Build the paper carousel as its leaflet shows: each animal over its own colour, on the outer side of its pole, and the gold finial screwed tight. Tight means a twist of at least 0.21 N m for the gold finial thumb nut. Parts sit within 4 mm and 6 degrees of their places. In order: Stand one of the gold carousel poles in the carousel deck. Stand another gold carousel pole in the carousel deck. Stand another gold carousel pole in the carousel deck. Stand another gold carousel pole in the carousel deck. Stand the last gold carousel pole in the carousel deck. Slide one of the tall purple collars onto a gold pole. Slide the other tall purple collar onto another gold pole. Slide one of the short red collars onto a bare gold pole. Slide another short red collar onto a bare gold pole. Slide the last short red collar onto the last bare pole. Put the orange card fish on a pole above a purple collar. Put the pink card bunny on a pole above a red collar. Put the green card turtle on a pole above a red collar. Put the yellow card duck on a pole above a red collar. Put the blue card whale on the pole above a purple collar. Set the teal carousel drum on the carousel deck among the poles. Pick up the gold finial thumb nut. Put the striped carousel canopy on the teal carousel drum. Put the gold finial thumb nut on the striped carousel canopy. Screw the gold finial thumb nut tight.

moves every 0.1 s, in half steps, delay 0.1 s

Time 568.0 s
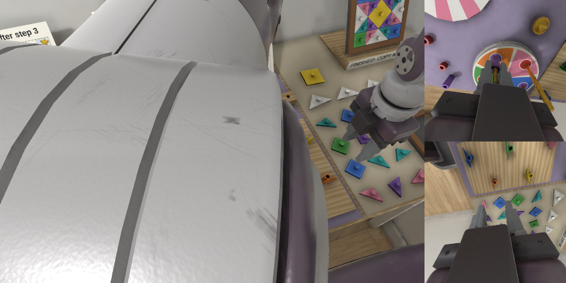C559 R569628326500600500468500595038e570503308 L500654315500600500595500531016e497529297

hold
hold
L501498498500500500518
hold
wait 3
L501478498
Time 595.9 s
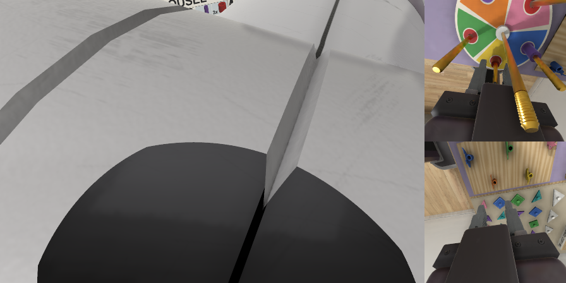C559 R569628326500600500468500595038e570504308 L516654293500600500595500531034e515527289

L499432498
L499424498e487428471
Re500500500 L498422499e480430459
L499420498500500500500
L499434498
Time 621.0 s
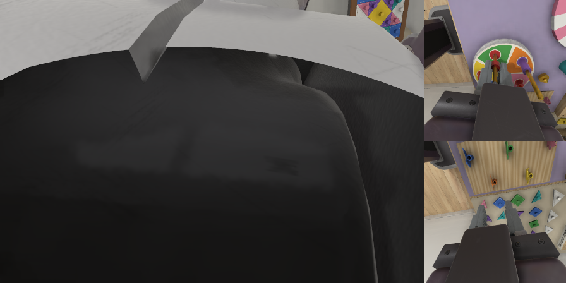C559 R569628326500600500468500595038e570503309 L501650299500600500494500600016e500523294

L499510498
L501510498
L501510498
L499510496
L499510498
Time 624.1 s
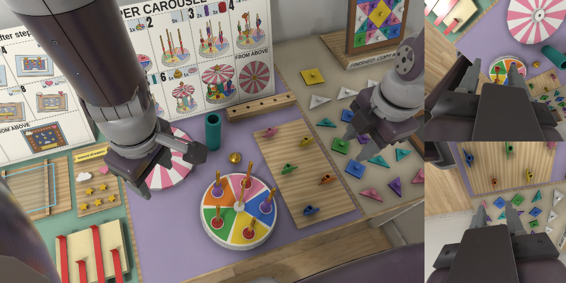C559 R569628326500600500468500595038e570503309 L470620307501600500555500584054e474497283

L450496517501538502500
L449496519501536502503
L449496519499536502500
L451496518500536500503
L451494519502536501500
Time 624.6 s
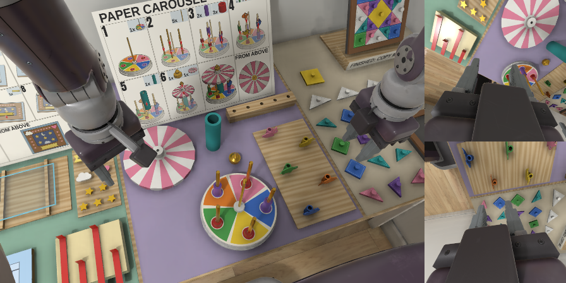C559 R569628326500600500468500595038e570503309 L456619312501600500579500561063e466499284

L453494518502536501500
L456494517499534502500
L460496516499530502503
L467496514501524502500
L477498508502518501500
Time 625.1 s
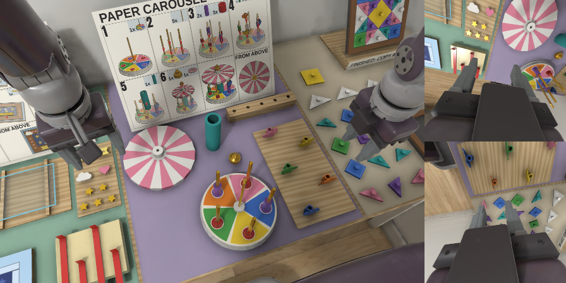C559 R569628326500600500468500595038e570503309 L446619317501600500593500537066e461501284

L486498504500510500500
hold
hold
hold
hold
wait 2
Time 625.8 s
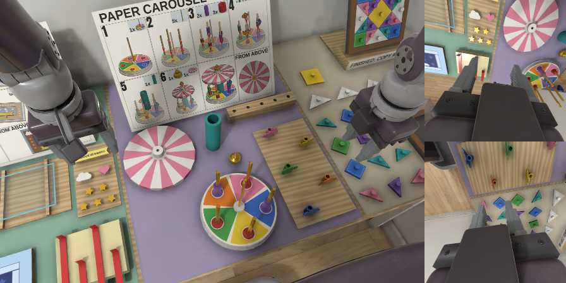C559 R569628326500600500468500595038e570503309 L444618318500600500595500531066e459502284

L502498499
hold
hold
R493534496500500500504
R487568494
R483584495e483580522 Le499502502
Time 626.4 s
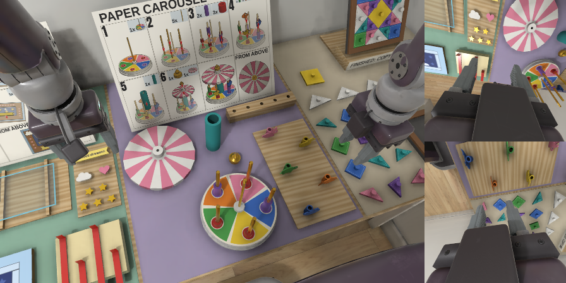C559 R567635325500600499468501595042e569510312 L444618318500600500595500531066e459502284

R483580495e485580508 Le499502504
R489580495e489580501 Le499500504
R495574496
R499546498502500501503
Re500518492 Le499502504
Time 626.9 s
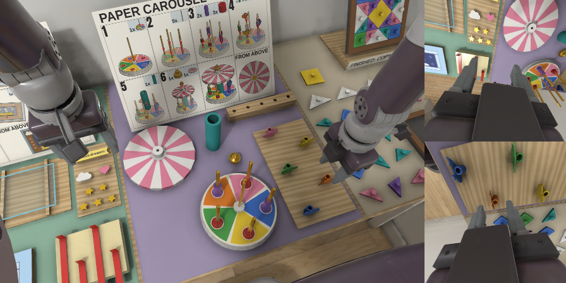C559 R565654325500600499468501595042e567526314 L444618318500600500595500531066e459502284

R501500498502500501497
hold
hold
hold
hold
hold
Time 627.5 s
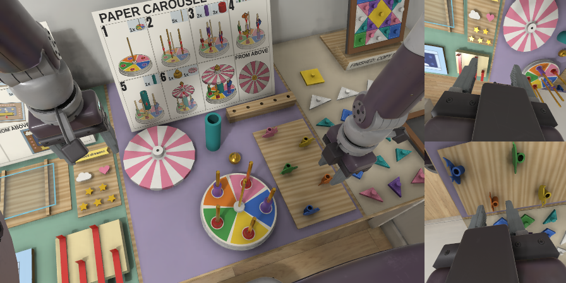C559 R565655325500600500468500595040e567529313 L444618318500600500595500531066e459502285

R501504498
R503512497
R503522497e504524493 Le499502504
R503528497
R503528497
R501528498
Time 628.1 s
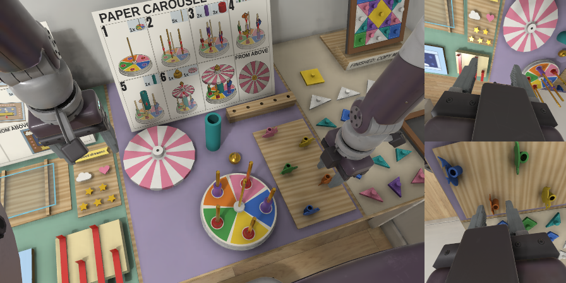C559 R565659325500600500468500595040e567533312 L444618318500600500595500531066e459501285

R501522498
R501514498
hold
R501500498
R501498498500500500470
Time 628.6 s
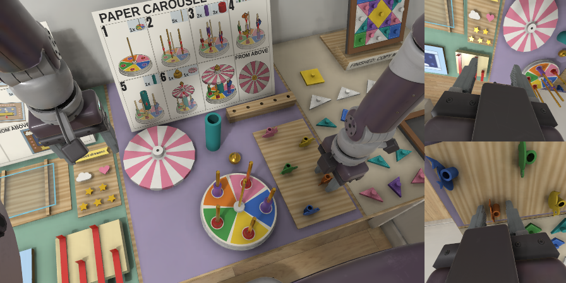C559 R565664325500600500468500595040e567538313 L444618318500600500595500531066e459501285

hold
hold
hold
hold
hold
R501482498
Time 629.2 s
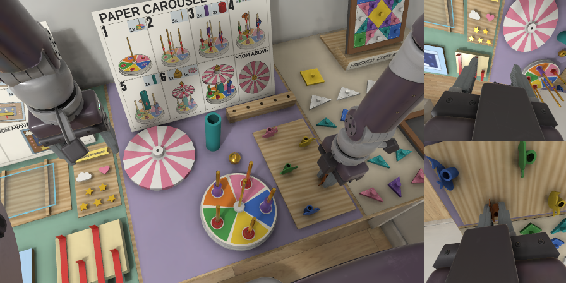C559 R565664325500600500468500595015e567538313 L444618318500600500595500531066e459501285

R500464500e503470482
R498446499500504500500
R494436498500510500500
R485442500500520500500
R475458499498532499500
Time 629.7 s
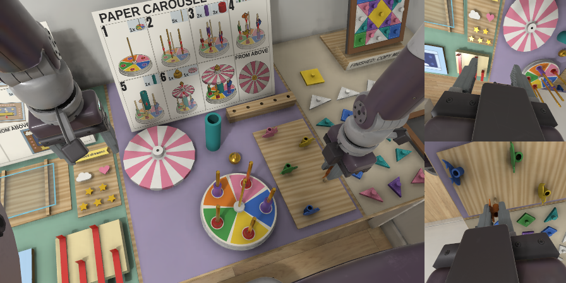C559 R564651325500600501476499597015e566526308 L444618318500600500595500531066e459501285

R470466502498538499500
R470468504498538499500
R470468504499538502500
R472470505499538502500
R472472505500538500500
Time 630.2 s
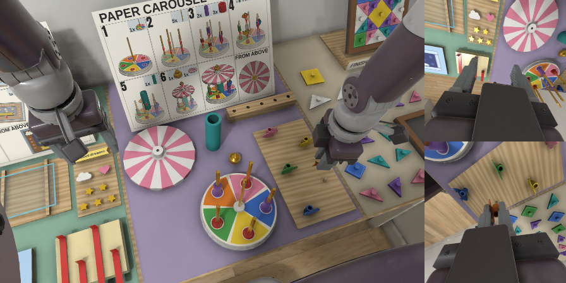C559 R557644326500600500507500600015e562520306 L444618318500600500595500531066e459501285

R470472504500538500500
R470470504500538500500
R472468505499538502500
R472468505499538502500
R472468505500538500500
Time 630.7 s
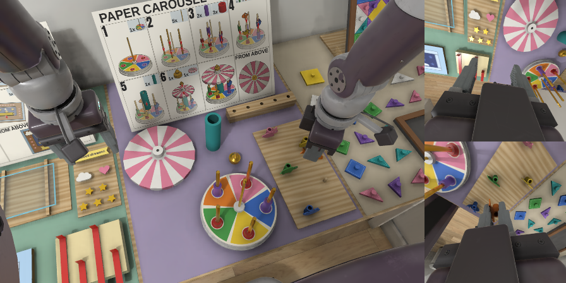C559 R548635328500600500544500590015e557513303 L444618318500600500595500531066e459501285

R472468505500538500500
R472470505499536502500
R472470505499538502500
R472472503498538499500
R469478500498538499500
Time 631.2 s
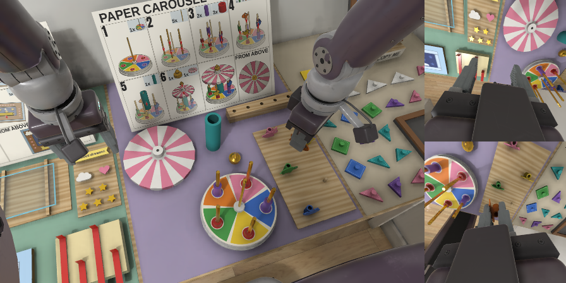C559 R540628329500600500572500569015e554508301 L444618318500600500595500531066e459501285

R463482498500538500500
R463490492500538500500
R461494491499538502500
R459496491499538502500
R459496491499538502500
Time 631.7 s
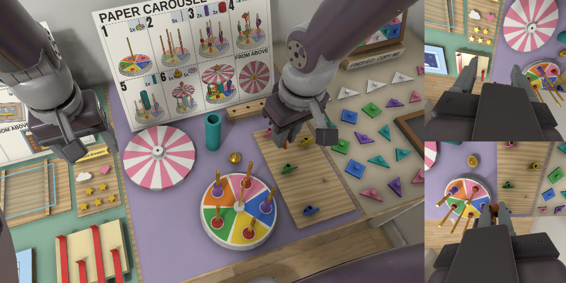C559 R530625328500600500592500540015e548508299 L444618318500600500595500531066e459501285

R461496491502538501500
R458496493502538501500
R459496491499538502500
R460498489499538502500
R461498491499538502500
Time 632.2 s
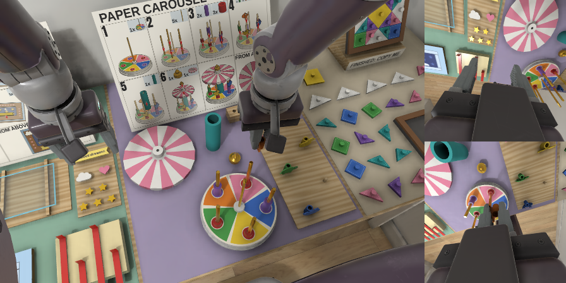C559 R519625326500600500600500506015e542509297 L444618318500600500595500531066e459501285

R461496489500536500500
R463496485500538500500
R464498481499538502500
R465500478499538502500
R468502474500538500500
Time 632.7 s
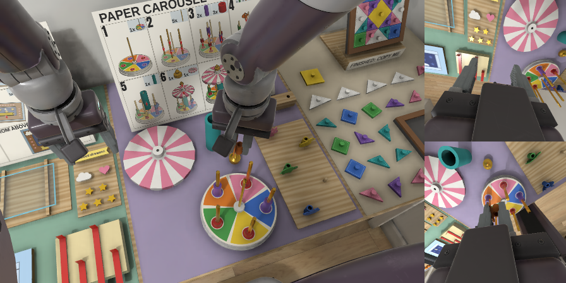C559 R508625323500600500596500471015e536510294 L444618318500600500595500531066e459501285

R470502473500538500500
R470502473499536502500
R472504475499534502500
R477510479500528500500
R489520487500516500500
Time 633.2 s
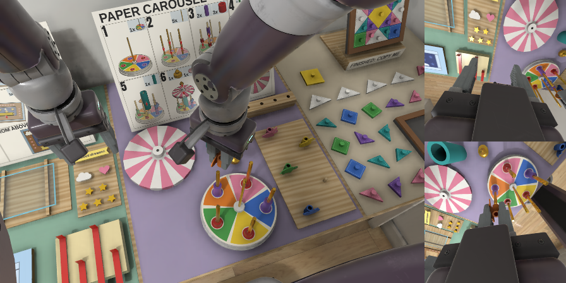C559 R500626317501600500582499443015e531512291 L444618318500600500595500531066e459501285

R497524495501506502500
R502518499
hold
R502498499500500500500
hold
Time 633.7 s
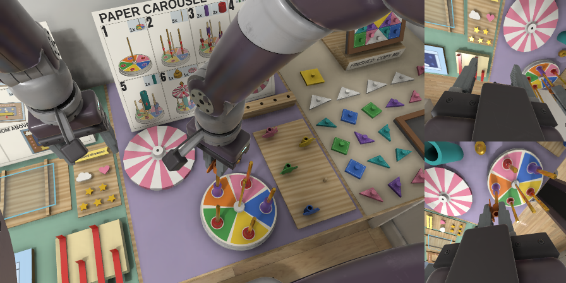C559 R500630316500600500580500440015e530515292 L444618318500600500595500531066e459501285

R502498499
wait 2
R504498499
hold
R504498499
hold
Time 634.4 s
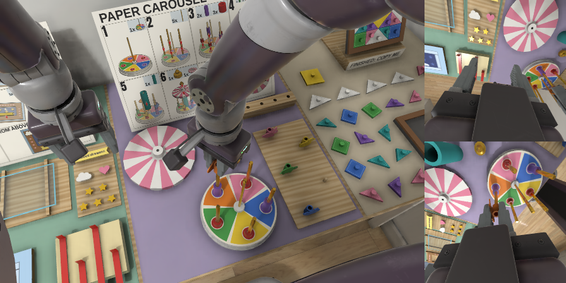C559 R500630316500600500580500440015e530515292 L444618318500600500595500531066e459501285

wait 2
R502500499
hold
R502502499
R502502499
R502504499
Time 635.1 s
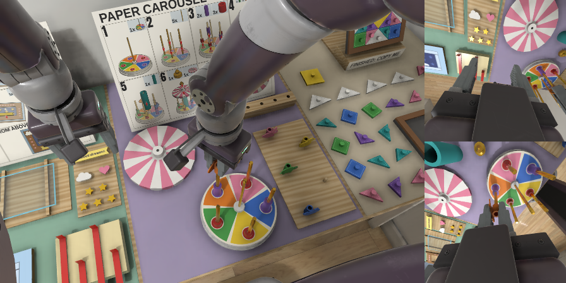C559 R500631316500600500580500440015e530515292 L444618318500600500595500531066e459501285

R501504498
R501506498
R502506499
R502508499
R502508499
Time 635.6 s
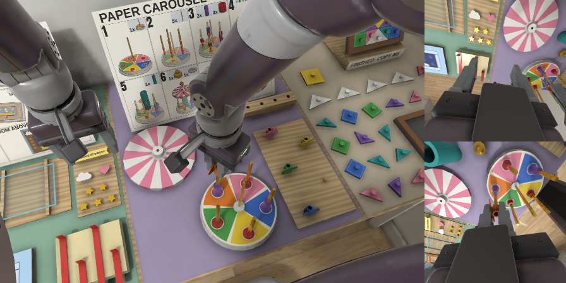C559 R500633316500600500580500440015e530517292 L444618318500600500595500531066e459501285

R502508499
R502510499
R502510499
R502510499
R502510499
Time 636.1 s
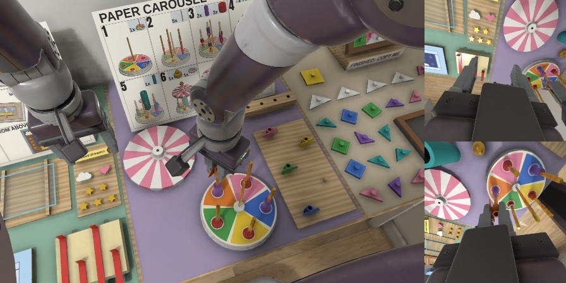C559 R500636316500600500580500441015e529519293 L444618318500600500595500531066e459501285

R501510498
R501510498
R502510499
R502510499
R502510499
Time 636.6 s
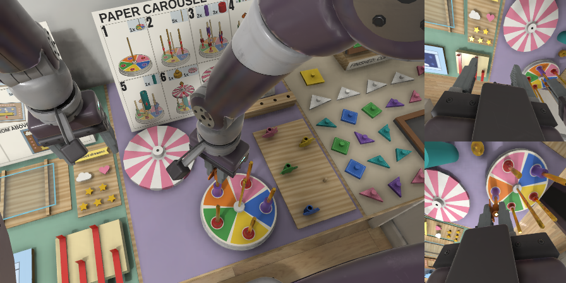C559 R500639316500600500580500440015e528522294 L444618318500600500595500531066e459501285

R502510499
R502510499
R502510499
R502508499
R502508499
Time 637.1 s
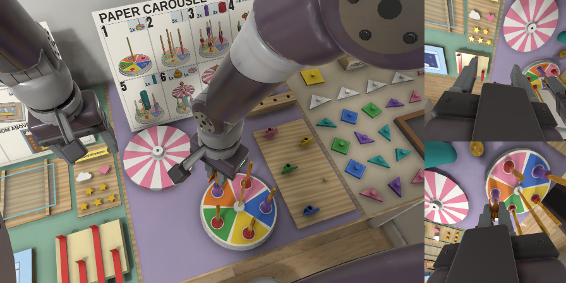C559 R500642316500600500580500441015e527524294 L444618318500600500595500531066e459501285

R502510499
R502510499
R501510498
R501510498
R502510499
